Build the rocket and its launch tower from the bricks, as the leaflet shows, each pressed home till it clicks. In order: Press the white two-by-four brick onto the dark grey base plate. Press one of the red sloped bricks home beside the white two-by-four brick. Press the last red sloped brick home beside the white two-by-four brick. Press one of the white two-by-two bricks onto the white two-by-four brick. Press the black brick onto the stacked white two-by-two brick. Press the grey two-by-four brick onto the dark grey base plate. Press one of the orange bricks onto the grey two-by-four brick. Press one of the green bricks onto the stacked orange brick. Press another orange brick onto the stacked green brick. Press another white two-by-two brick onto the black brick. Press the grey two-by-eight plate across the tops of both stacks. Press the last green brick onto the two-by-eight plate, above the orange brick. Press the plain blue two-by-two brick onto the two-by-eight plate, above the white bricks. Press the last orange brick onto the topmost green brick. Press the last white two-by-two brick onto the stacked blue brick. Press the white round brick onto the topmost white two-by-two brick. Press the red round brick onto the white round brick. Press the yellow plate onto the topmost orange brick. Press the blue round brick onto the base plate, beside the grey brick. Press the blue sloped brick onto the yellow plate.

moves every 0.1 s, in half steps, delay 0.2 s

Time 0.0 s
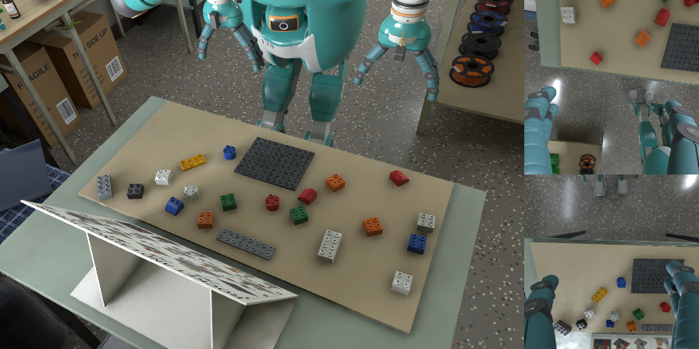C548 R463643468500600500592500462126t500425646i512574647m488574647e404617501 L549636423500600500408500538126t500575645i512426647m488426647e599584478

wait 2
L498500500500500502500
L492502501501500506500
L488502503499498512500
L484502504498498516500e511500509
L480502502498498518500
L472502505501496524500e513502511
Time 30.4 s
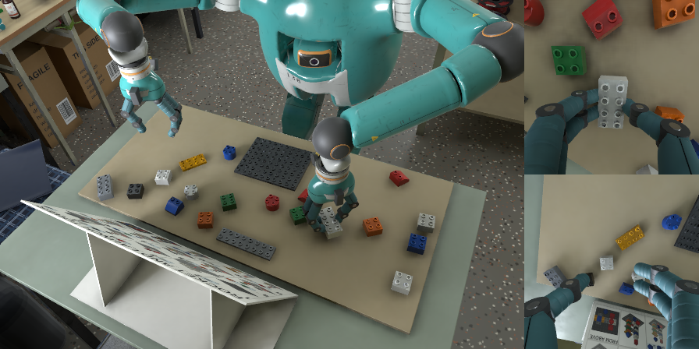C548 R422656426500600500599500488054t500464646i512535646m488535646e389612492 L513685379500600500596500527020t500519646i512482647m488482647e581605400

L489468522500486500500
L481480539500476500500e493480505
L476492553500470500500
L475498558500466500500
L471498556500466500500
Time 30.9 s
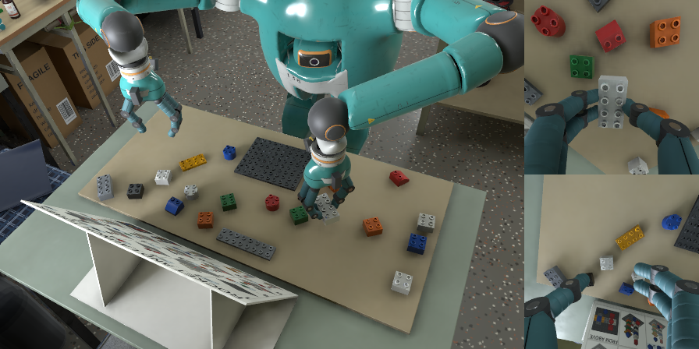C548 R422656426500600500599500488054t500464646i512535646m488535646e389612492 L511678384500600500593500537020t500519646i512482647m488482647e581601401

L473500556502466500500e474484503
L473500558502466500500
L475500560500466500500
L475500560500466502500
L475500560500466502500
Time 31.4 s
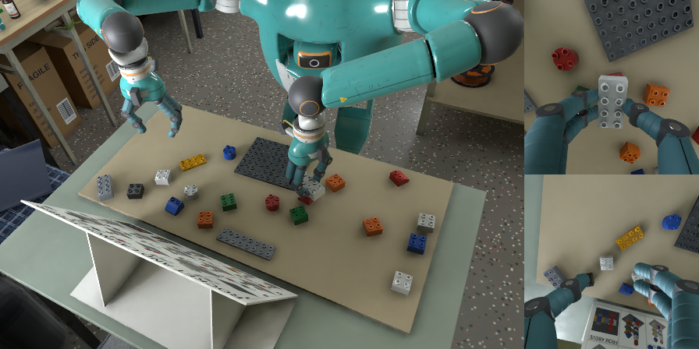C548 R422657426500600500599500488054t500464646i512535646m488535646e389613492 L504678399501600500576499565020t500519646i512482647m488482647e575597402

L473500560500466500500
L473500560502466500500
L475502556502468500500e459484509
L480514547500480500500
L482528536500492500500
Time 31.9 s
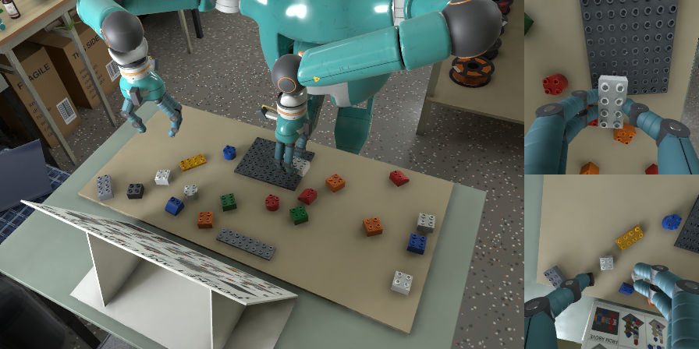C548 R422656426500600500599500488054t500464646i512535646m488535646e389612492 L496677416500600500552500586020t500519646i512482647m488482647e566594403

L489532524
L495526511
L500516502
L500506500
hold
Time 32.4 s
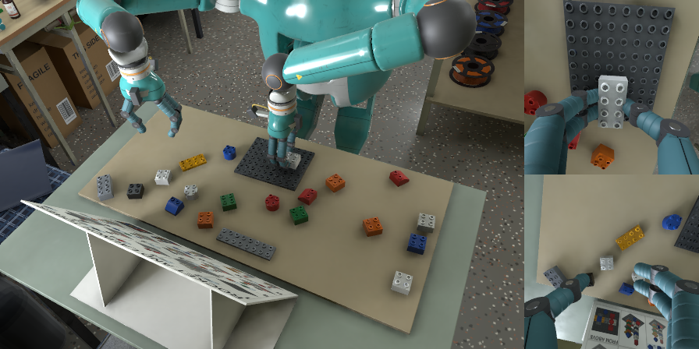C548 R422656426500600500599500488054t500464646i512535646m488535646e389612492 L492683424500600500543500590020t500519646i512482647m488482647e557595404

hold
L500502502498500502500
L502506502496500502500
L502508502
L500508500
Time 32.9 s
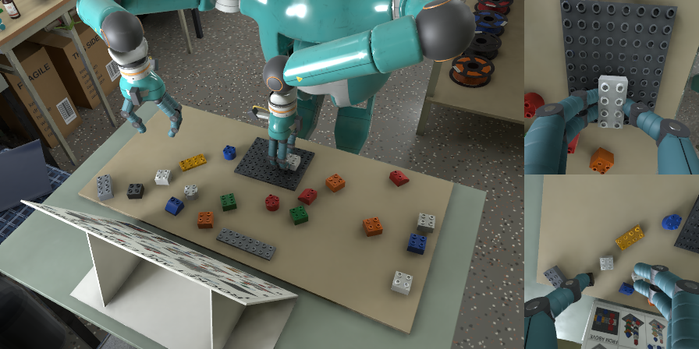C548 R422656426500600500599500488054t500464646i512535646m488535646e389612492 L492684425500600500543500590020t500519646i512482647m488482647e557595404

hold
hold
hold
hold
L500502500
L500506500
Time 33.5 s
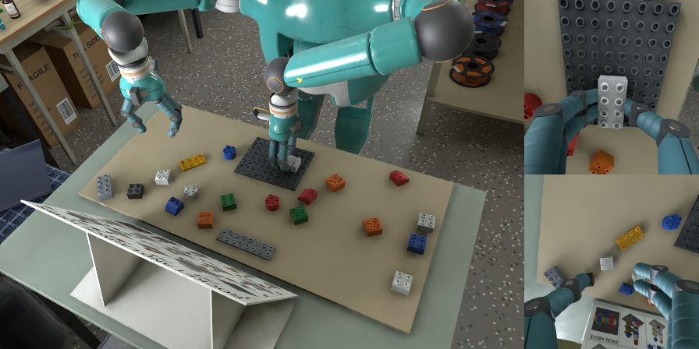C548 R422656426500600500599500488054t500464646i512535646m488535646e389612492 L493686425499600499543502590020t500519646i512482647m488482647e557596403

L500510500
L500512502
L502510502
hold
hold
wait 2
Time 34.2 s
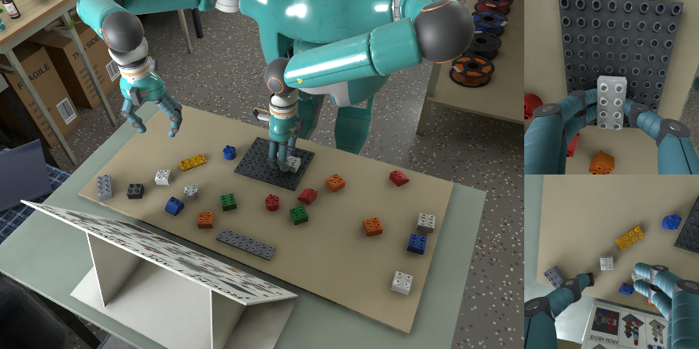C548 R422656426500600500599500488054t500464646i512535646m488535646e389612492 L492686424499600498543502590021t500518645i512481647m488481647e557596403

L500510502
hold
hold
L500504500
L502500500
L502500504
hold
L500500504
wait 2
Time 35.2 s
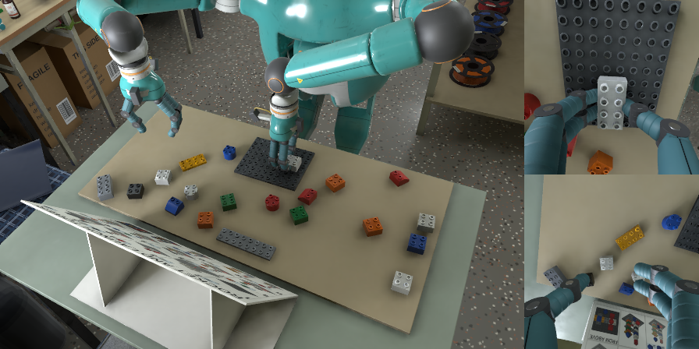C548 R422656426500600500599500488054t500464646i512535646m488535646e389612492 L493686425499600499543502590021t500519646i512481647m488481647e557596403

hold
hold
hold
hold
L500508500
L500512500
